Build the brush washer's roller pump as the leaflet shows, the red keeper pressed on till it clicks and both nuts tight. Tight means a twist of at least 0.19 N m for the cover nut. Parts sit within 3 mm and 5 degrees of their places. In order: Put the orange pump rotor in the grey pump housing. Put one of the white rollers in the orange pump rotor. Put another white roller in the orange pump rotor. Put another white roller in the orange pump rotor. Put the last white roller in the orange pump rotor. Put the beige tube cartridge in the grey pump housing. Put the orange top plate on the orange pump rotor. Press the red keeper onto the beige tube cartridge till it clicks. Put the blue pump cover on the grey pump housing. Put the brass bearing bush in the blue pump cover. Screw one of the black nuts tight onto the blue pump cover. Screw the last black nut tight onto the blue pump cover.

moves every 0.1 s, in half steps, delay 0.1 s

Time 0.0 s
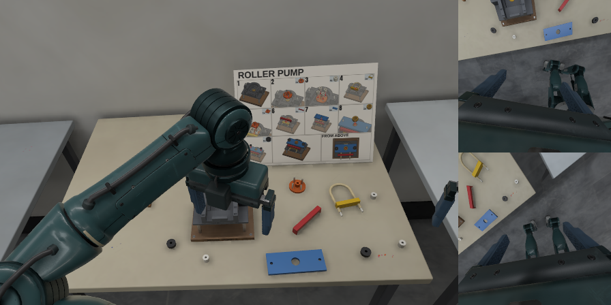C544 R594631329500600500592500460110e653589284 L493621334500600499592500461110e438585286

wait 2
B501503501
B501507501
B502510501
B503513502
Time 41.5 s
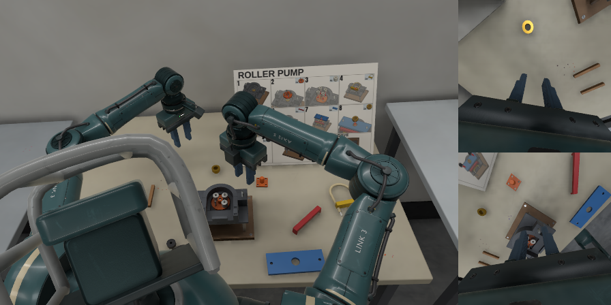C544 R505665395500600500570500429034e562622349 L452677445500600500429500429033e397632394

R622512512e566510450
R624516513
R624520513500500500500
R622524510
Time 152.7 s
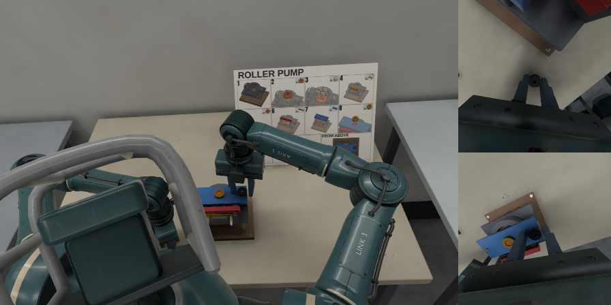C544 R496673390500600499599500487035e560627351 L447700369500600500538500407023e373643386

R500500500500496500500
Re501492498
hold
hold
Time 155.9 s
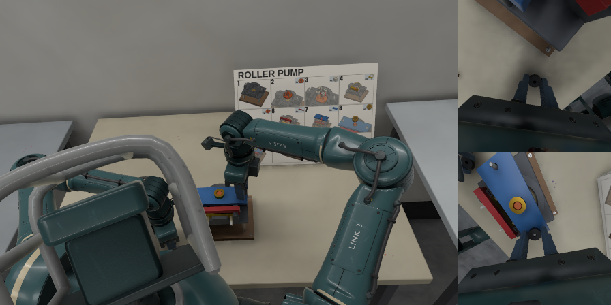C544 R496674390500600500523500597030e556605346 L447700369500600500538500407023e373643386

R500498500499382502500
R500500500500380500500e506520507
R500500500500378500500
R500500500500378500500
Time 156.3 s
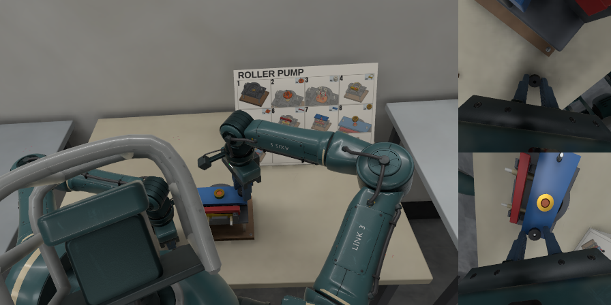C544 R496674390500600499442501582034e557610347 L447700369500600500538500407023e373643386

R500500500500378500500
R499500502500376500500
R500500500500378500500
R502500501500380500500
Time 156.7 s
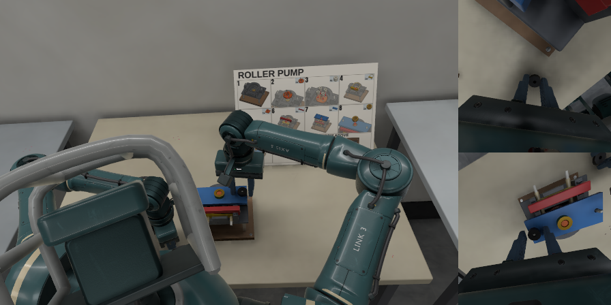C544 R496673390500600499400500505034e558615349 L447700369500600500538500407023e373643386

R500500500500378500500e503514503
R500500500499378502500
R500500500499378502500
R500500500500378500500
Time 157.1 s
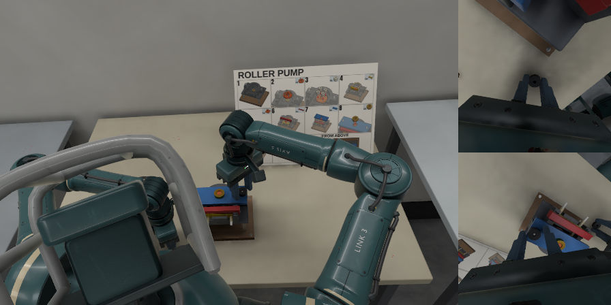C544 R496673390500600499433499426034e559619350 L446700369500600500538500407023e373643386

R500500500500378500500
R500500500500378500500e501512503
R502500501500380500500
R500500500500378500500
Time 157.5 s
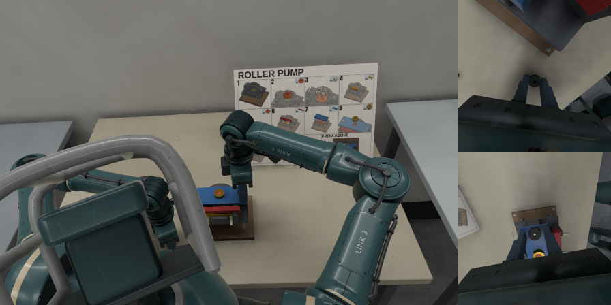C544 R496673390500600499517499401034e560623351 L447700369500600500538500407023e373643386

R498500499500378500500
R500500500500380500500
R500500500500376500500e499508502
R500500500499386502500
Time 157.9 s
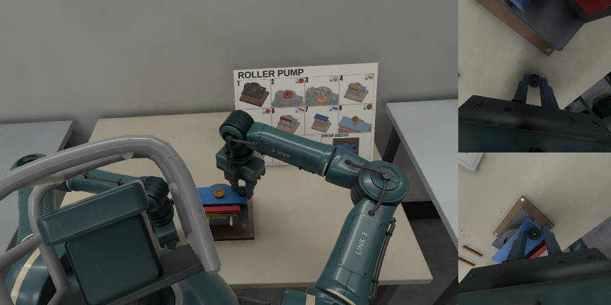C544 R496674390500600499587499451034e560626351 L447700369500600500538500407023e373643386

R500500500500428500500
R500500500500474500500
hold
hold
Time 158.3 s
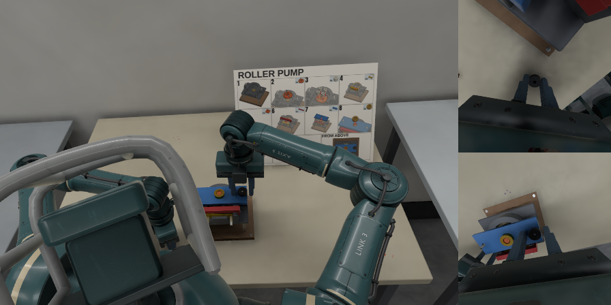C544 R496673390500600499600500493034e560627351 L447700369500600500538500407023e373643386

R500500500500510500482
R499500502500528500500
R500500500500564500500
R498502499500598500500
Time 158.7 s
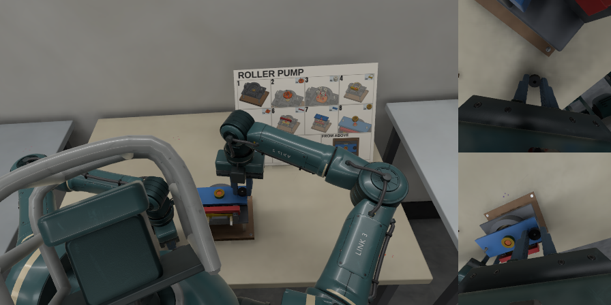C544 R496673390500600499598500478023e560627351 L447700369500600500538500407023e373643386

R498502499500616500500
R498502499500620500500
R498502499498618499500e496482499
R498502499498618499500
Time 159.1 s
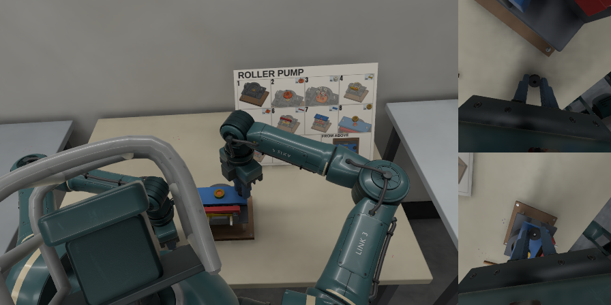C544 R496673390500600499539499408023e560624351 L447700369500600500538500407023e373643386

R497502501500620500500
R497502501500620500500
R497502501500620500500
R497502501500618500500
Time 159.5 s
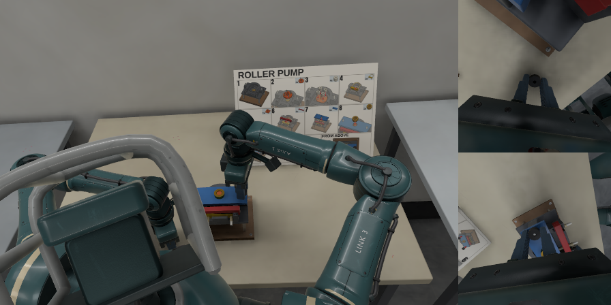C544 R496673390500600499464499407023e560622350 L447700369500600500538500407023e373643386

R500502500500620500500e498480495
R500502500500618500500
R498502499500618500500
R498502499501618498500
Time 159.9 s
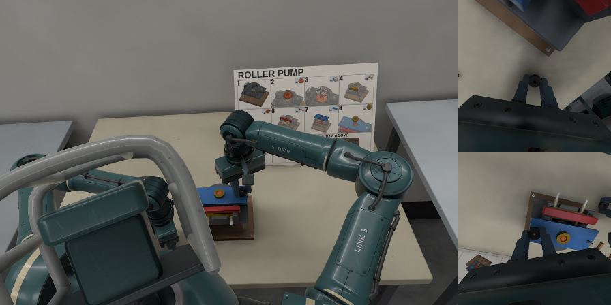C544 R496673390500600499405500468022e559618349 L447700369500600500538500407023e373643386

R498502499501620498500
R498502499500620500500e493478495
R498502499500618500500
R498502499498618499500
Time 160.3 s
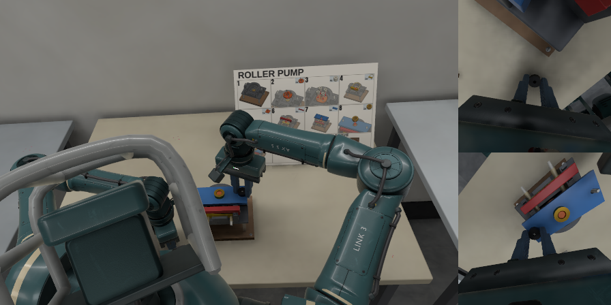C544 R496673390500600500421500562022e558613348 L447700369500600500538500407023e373643386

R496502499498620499500
R496502499500620500500
R496502499501618498500e488472493
R496502499499610497500
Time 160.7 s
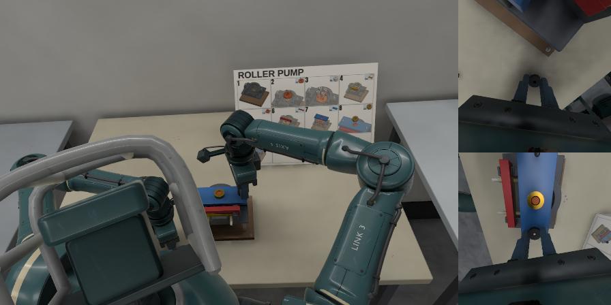C544 R496673390500600499486501599022e557609347 L447700369500600500538500407023e373643386

R496502499498570499500
R496502500499520502514
R496502500499458502512
R500500500500412500500
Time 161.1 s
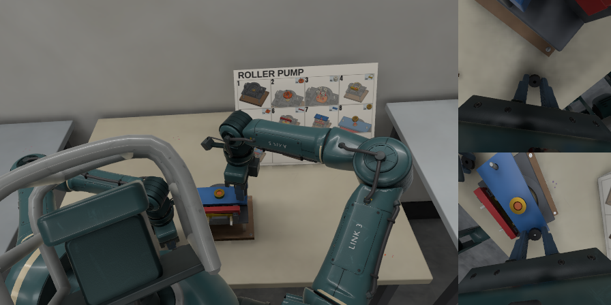C544 R496674390500600499523500597032e556606346 L446700369500600500538500407023e373643386

R502500501500392500500
R500500500500388500500
R500500500500388500500e504518506
R500500500500388500500
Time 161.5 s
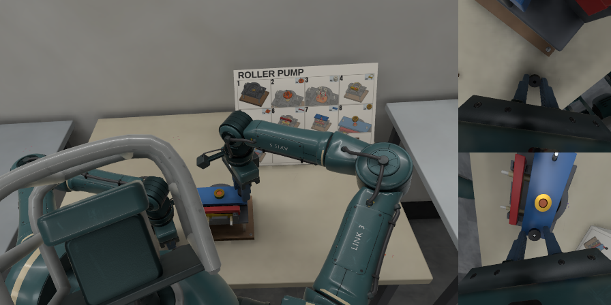C544 R496674390500600499448501585034e557611347 L447700369500600500538500407023e373643386

R500500500500386500500
R502500501500386500500
R500500500499386502500
R500500500499390502500
